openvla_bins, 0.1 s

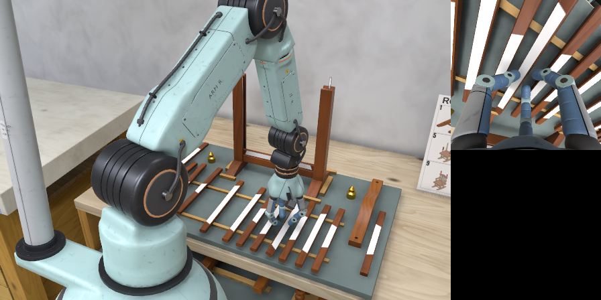R 159 187 1144, 3 87 50, -88 -21 42, 25, tips 0 -20 146, 18 10 147, -18 11 147. Base. Camera 787, -3 -86 -50

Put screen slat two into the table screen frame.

130 130 127 128 128 128 46 128 128 128 128 128 128 128 128 128 128 128 128
